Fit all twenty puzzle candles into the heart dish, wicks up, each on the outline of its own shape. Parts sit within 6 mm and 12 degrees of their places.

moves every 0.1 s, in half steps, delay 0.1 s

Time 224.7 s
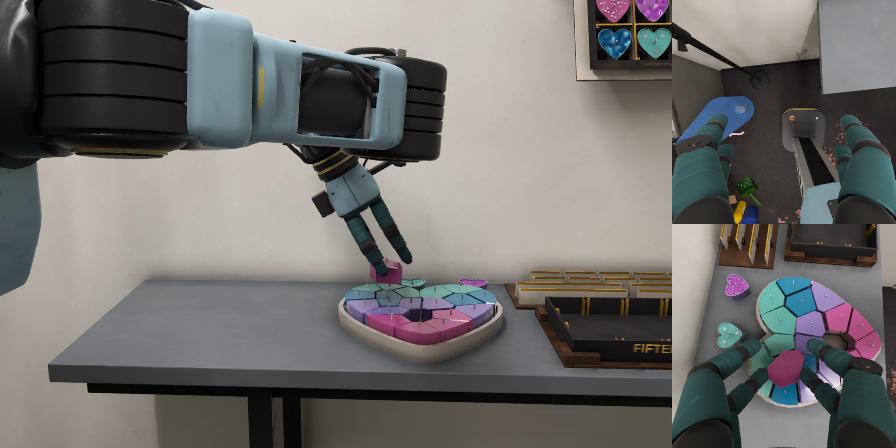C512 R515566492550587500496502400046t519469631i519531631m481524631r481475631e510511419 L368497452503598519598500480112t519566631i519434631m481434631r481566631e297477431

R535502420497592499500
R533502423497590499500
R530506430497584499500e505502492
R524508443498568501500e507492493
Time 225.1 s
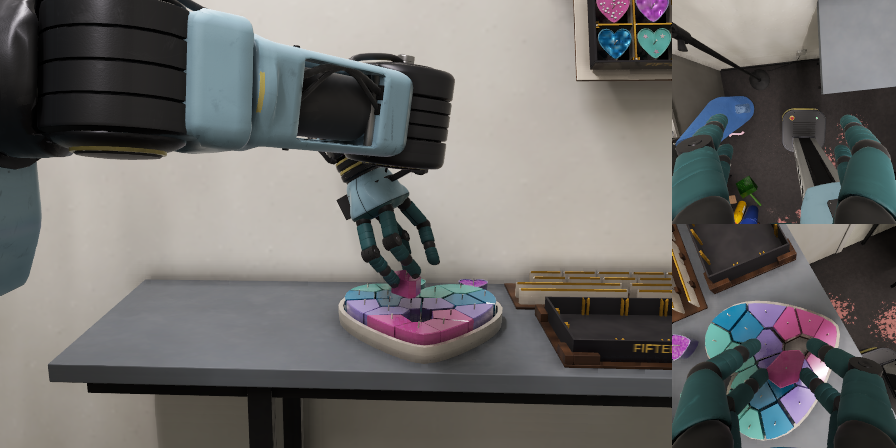C512 R521566479543587474446501416046t519469631i519531631m481524631r481475631e511513417 L368497452503598519598500480112t519566631i519434631m481434631r481566631e297477431

R518512456498550501500
R509508473500530500500
hold
hold
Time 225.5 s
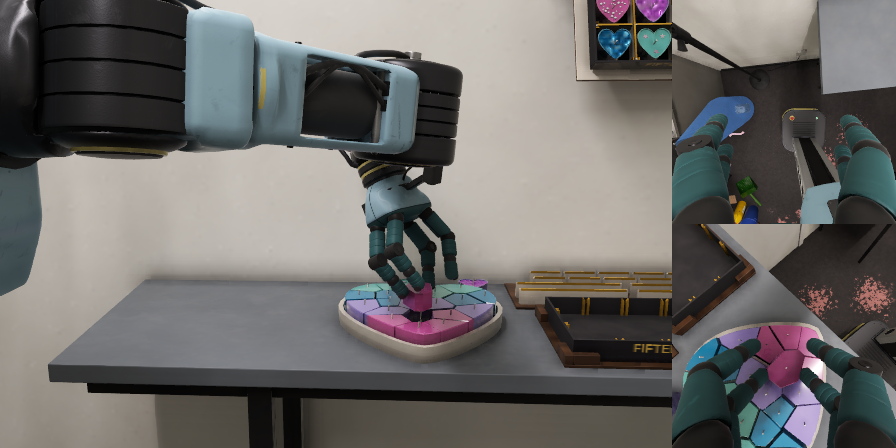C512 R524568472534587463425501434046t519469631i519531631m481524631r481475631e512512416 L368497452503598519598500481112t519566631i519434631m481434631r481566631e297477431

hold
hold
R499508498
R497516499500502500500
R498518501
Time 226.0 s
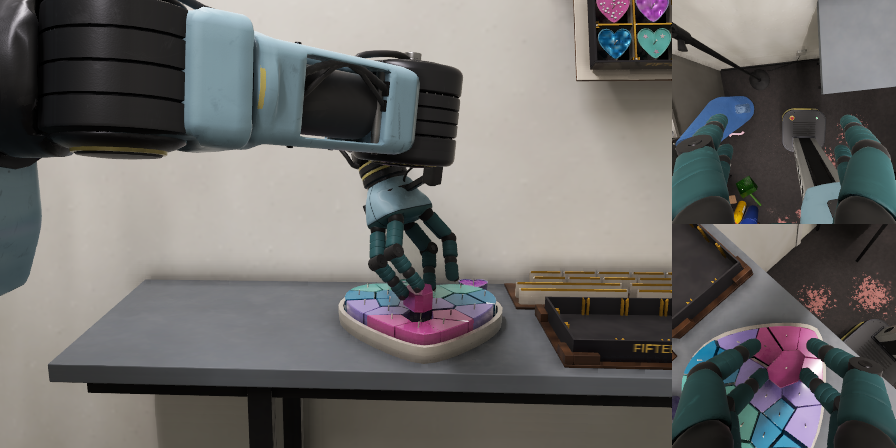C512 R524568472533587463424501435046t519469631i519531631m481524631r481475631e512512416 L368497452503598519598500481112t519566631i519434631m481434631r481566631e297477431

R498516501
R499518498
R499518498
R501514497
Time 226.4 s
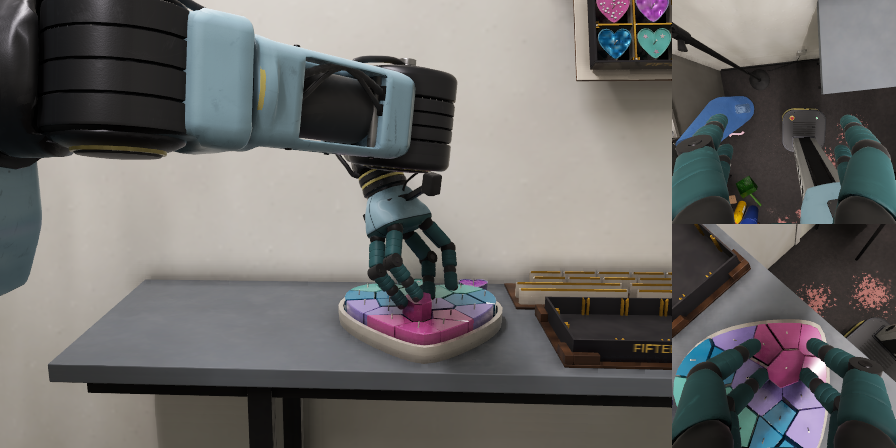C512 R523572472533587462424501435046t519469631i519531631m481524631r481475631e511513416 L368497452503598519598500481112t519566631i519434631m481434631r481566631e297477431

hold
hold
hold
hold
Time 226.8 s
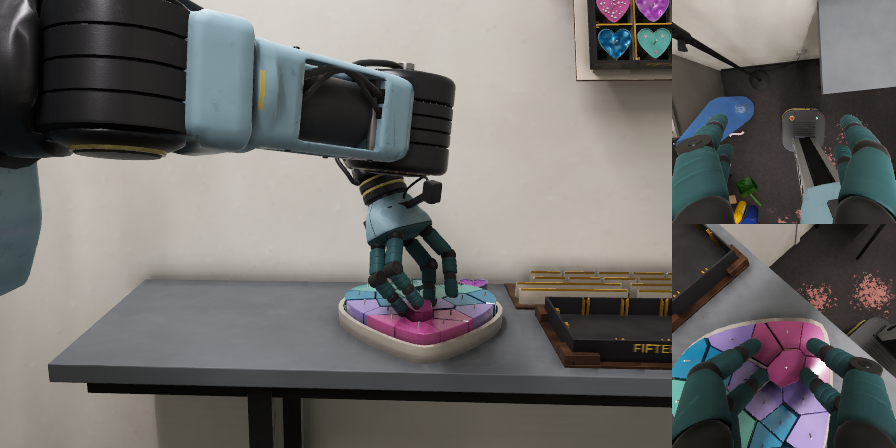C512 R524574472533587462424501435046t519469631i519531631m481524631r481475631e511514417 L368497452503598519598500481112t519566631i519434631m481434631r481566631e297477431

Rm500508500r500492500
Rm500511500r500489500
Rm500512499r500488499
Rm500504500r500496500
Rm500498500r500502500
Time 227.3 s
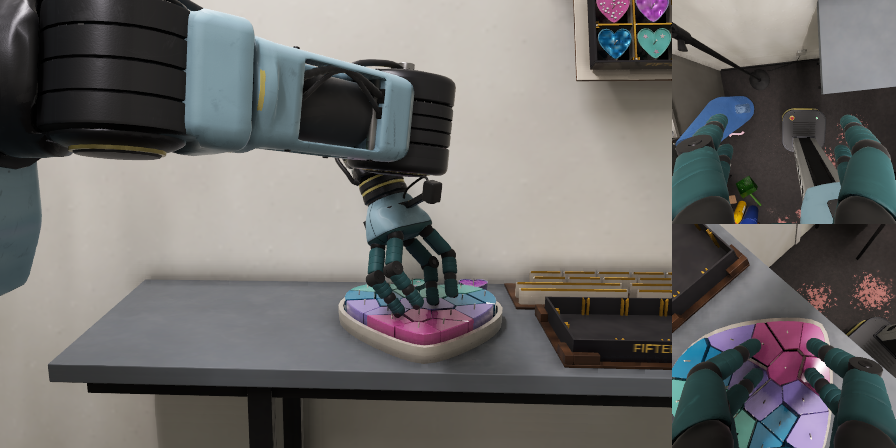C512 R524574472533587462424501435046t519469631i519531631m481533631r481467631e511514417 L368497452503598519598500481112t519566631i519434631m481434631r481566631e297477431

Rm500494500r500505500
Rm500494500
Rm500498500r500503500
hold
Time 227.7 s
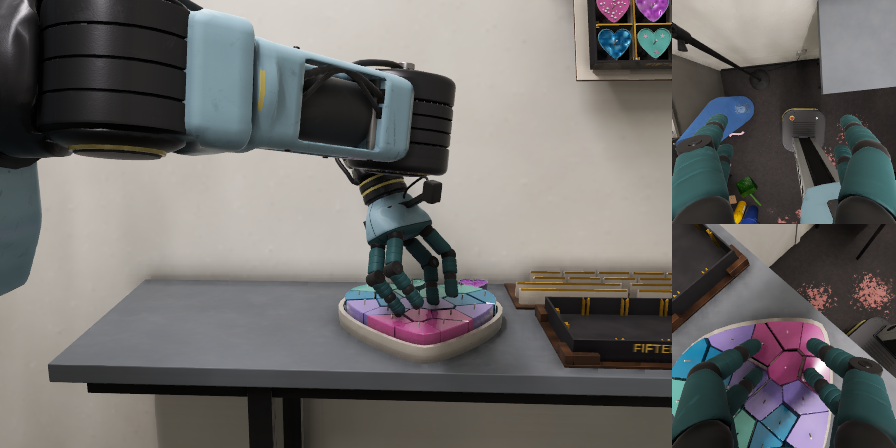C512 R523574472533587462424501435046t519469631i519531631m481528631r481469631e511514417 L368497452503598519598500481112t519566631i519434631m481434631r481566631e297477431

Rm500501500
Rm500501500
Rm500501500
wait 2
R498488497t500498500i500502500m500504500r500497500
R500476496
R501464497r500497500
R501454497500498500500
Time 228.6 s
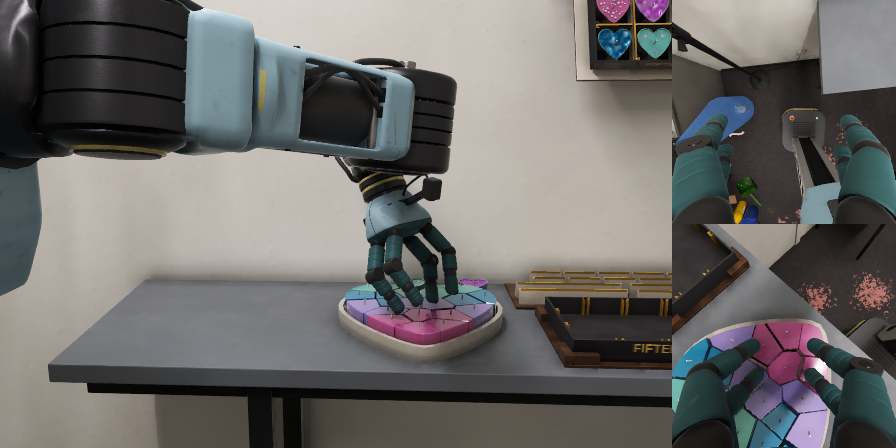C512 R523572472533587462424501435048t519468631i519532631m481532631r481469631e511514416 L368497452503598519598500481112t519566631i519434631m481434631r481566631e297477431

R508438497500484500500e514462492
R520426497500468500500e522448482
R535434492500448500500e534444467
R549450488500434500500
